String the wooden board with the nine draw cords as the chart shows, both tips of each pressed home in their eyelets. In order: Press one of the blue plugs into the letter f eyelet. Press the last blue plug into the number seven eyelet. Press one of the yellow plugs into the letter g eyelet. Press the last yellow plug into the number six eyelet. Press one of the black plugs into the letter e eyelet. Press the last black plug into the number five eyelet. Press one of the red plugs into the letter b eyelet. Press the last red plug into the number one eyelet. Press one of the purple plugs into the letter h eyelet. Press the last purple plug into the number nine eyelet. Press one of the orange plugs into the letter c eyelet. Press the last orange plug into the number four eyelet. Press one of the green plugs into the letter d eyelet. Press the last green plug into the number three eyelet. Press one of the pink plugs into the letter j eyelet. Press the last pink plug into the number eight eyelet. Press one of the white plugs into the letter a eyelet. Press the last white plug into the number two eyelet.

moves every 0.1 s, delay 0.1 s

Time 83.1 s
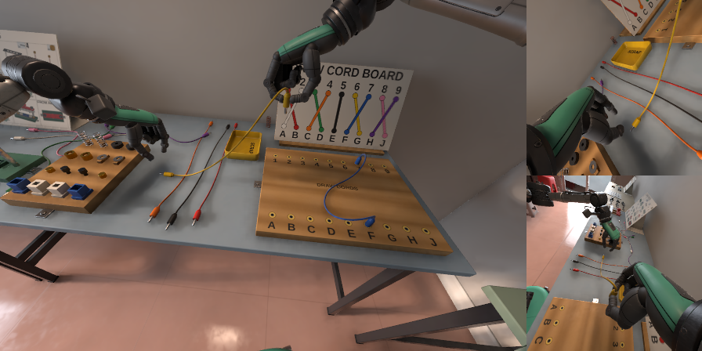C544 R510532341490595471406500533002t518533606i518556609m506545563r490543555l478542551e593505288 L432571346500600500451500413012t515472624i515434625m507457574r490460566l478460559e386546252

hold
hold
hold
hold
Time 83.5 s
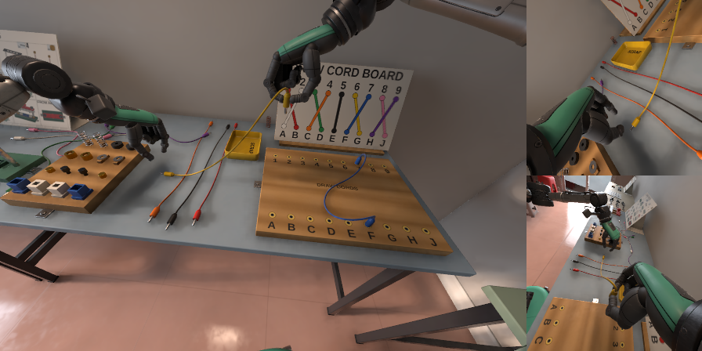C544 R510532341490595471406500533002t518533606i518556609m506545563r490543555l478542551e593505288 L432571346500600500451500413012t515472624i515434625m507457574r490460566l478460559e386546252

hold
hold
hold
hold
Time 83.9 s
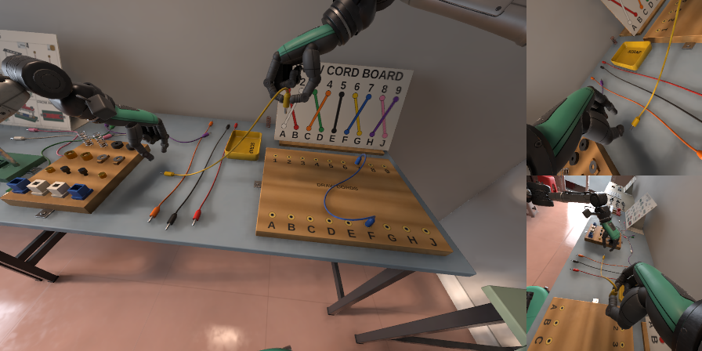C544 R510532341490595471406500533002t518533606i518556609m506545563r490543555l478542551e593505288 L432571346500600500451500413012t515472624i515434625m507457574r490460566l478460559e386546252

hold
hold
hold
hold
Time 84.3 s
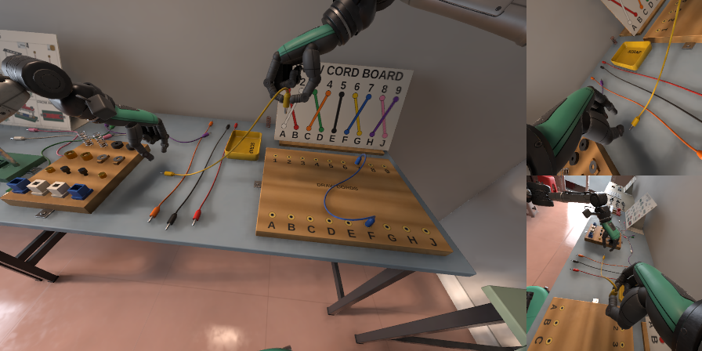C544 R510532341490595471406500533002t518533606i518556609m506545563r490543555l478542551e593505288 L432571346500600500451500413012t515472624i515434625m507457574r490460566l478460559e386546252

hold
hold
Rt498505497i503488492
hold
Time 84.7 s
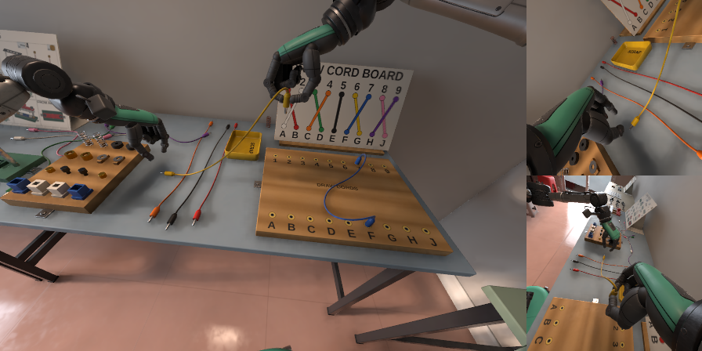C544 R510532341490595471406500533002t518533606i518556609m506545563r490543555l478542551e593505288 L432571346500600500451500413012t515472624i515434625m507457574r490460566l478460559e386546252

hold
hold
hold
L501504499500495500500
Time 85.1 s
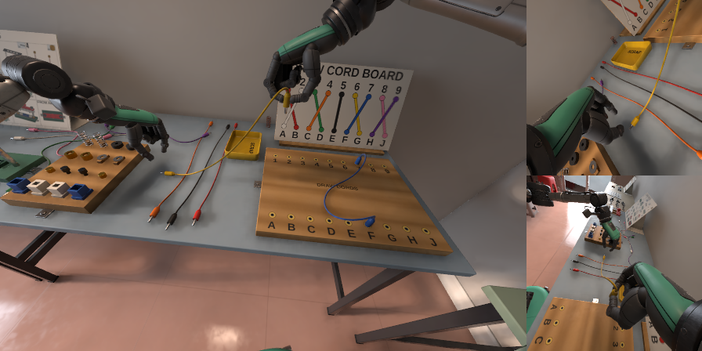C544 R510532341490595471406500533002t517533606i518556609m506545563r490543555l478542551e593505288 L432571346500600500451500413012t515472624i515434625m507457574r490460566l478460559e386546252

L502509498500490500500
L503515497500484500500
L504519497500480500500e497503495
L504520497500480500500e499503497
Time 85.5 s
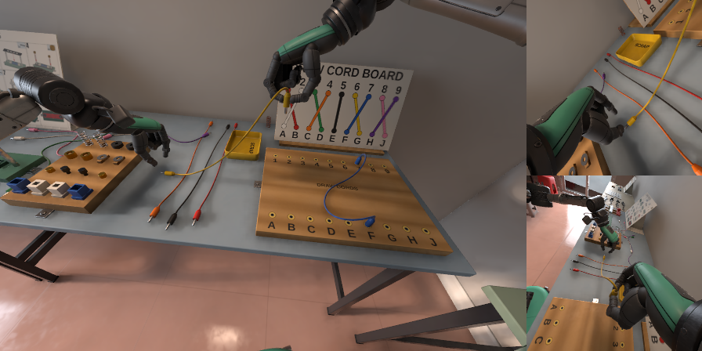C544 R510532341490595471406500533002t517534606i518556609m506545563r490543555l478542551e593505288 L433576345500600500468500405012t515472624i515434625m507457574r490460566l478460559e385548250

L504518497500482500500
L503517498500488500500
L501515499500494500500
L500511499
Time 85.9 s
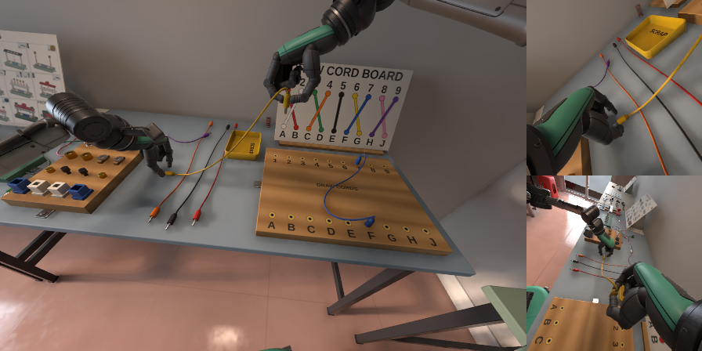C544 R510532341490595471406500533002t517534606i518556609m506545563r490543555l478542551e593506288 L434584344500600500490500401012t515472624i515434625m507457574r490460566l478460559e385550250

L500507499
hold
Lt500498500i500502500
Lt499496500i500505500
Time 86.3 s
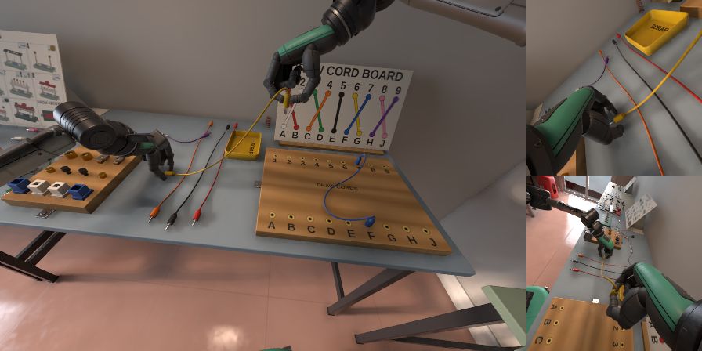C544 R510532341490595471406500533002t517534606i518556609m506545563r490543555l478542551e593506288 L434586344500600500491500400011t515472624i515434625m507457574r490460566l478460559e385551249

hold
Lt500496500i501505500
Lt500496500i500505500
Lt500496500i500505500
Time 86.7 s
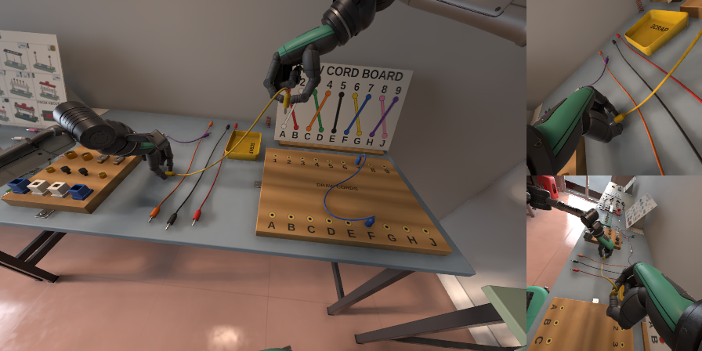C544 R510532341490595471406500533002t516534606i518556609m506545563r490543555l478542551e593506288 L434586344500600500491500400004t515468624i516439626m507457574r490460566l478460559e385551249

L500501500t500496500i501506500
Lt500499500i500503499
Lt501495498i501506497m500500499r500500499
Lt501491497i502510496m500500497r500500497l500500498
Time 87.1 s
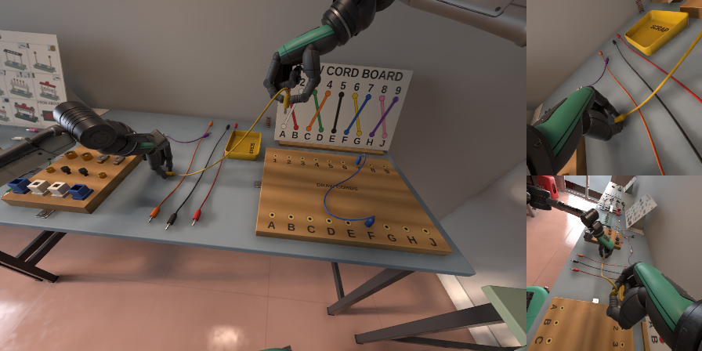C543 R510532341490595471406500533002t516534606i519556609m506545563r490543555l478542551e593506288 L434586344500600500491500400002t515466625i516442626m507457574r490460566l478460559e385551249

Lt501488496i502511496l501500497
Lm500500497r500500497
Lt501489497m500500497r500500497l501499498
Lm500500497r500500497l500500498
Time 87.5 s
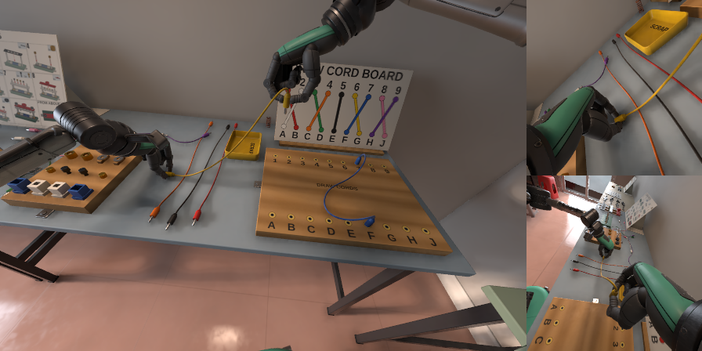C543 R510532341490595471406500533002t516533607i518556609m506545563r490543555l478542551e593506288 L434586344500600500491500400001t515465624i516443625m507457571r490460562l479460556e385551249

Lm500500497r500500497l500500498
L500500500
L500497500m500500497r500499497l500499498
L501493500
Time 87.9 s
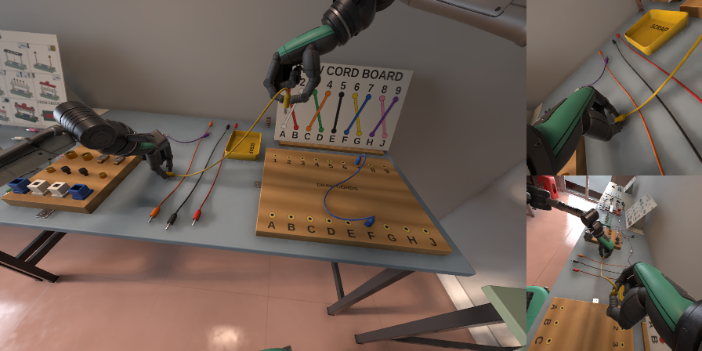C544 R510532341490595471406500533002t516533607i518556609m506545563r490543555l478542551e593506288 L434586344500600500491500400001t515465624i516443625m507456567r490460559l479460554e385551249

L503486500500501499500t502489496m500500497l500499498
Rt501505496 L507480499501502497500r500499498l500499498
L516476499502504495500
L525475498502507492500m500499498r499499499
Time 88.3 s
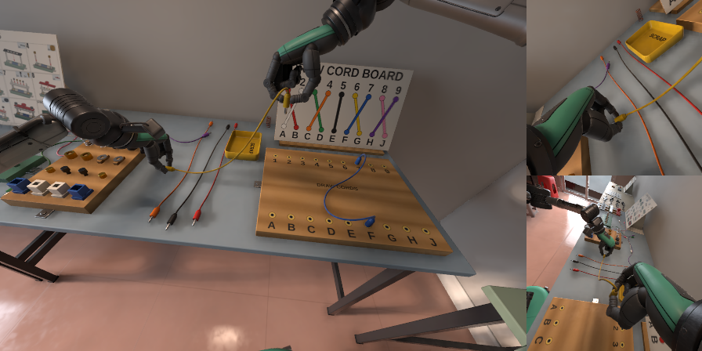C544 R510532341490595471406500533002t517533607i518556609m506545563r490543555l478542551e593505288 L436580344503600501489501401000t515465624i516443625m507456564r490458556l478458551e385550250

L534476497503509489500
R501501499 L539476497503511486500e504500506
R505503496500502500500 L542476497503512485500
R512506492500504500500 L543475497504512485500
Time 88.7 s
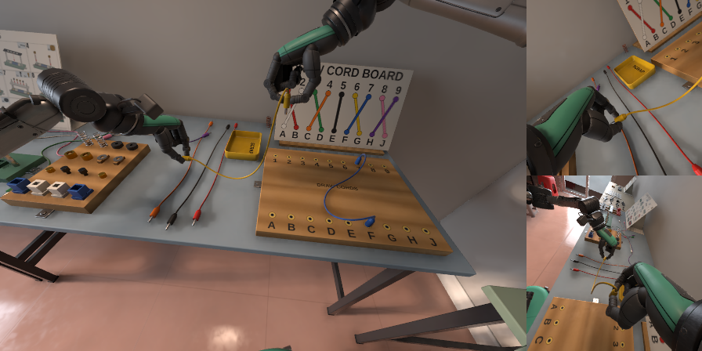C544 R510532340490595471406500533002t518533607i519556609m506545563r490543555l478542551e593506288 L452569343521598503475508403001t515465624i516443625m507455563r490458556l478458551e387549252

R522510486500506501500 L544476497504511485500
R531514480500509501500 L543476497504511485500
R538518476500511501500 L543476497504512485500
R541520474500512500500 L543476497504512485500
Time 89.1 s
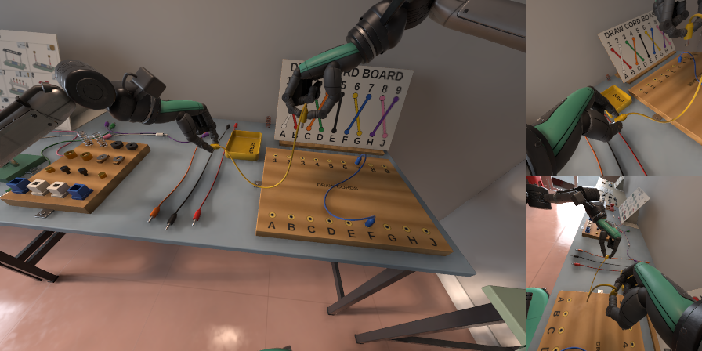C544 R521538334485595472410499544002t518533607i519556609m506545563r490543555l478542551e604509280 L472558342542591503462521410001t515465624i516443625m507455563r490458556l478458551e392552257

R541521473500512500500 L543477497504512485500e517506514
R541521472499512501500 L543478497504511485500
R542521472499513501500 L543477497504511485500
R542520473499513500500 L543477498504512485500
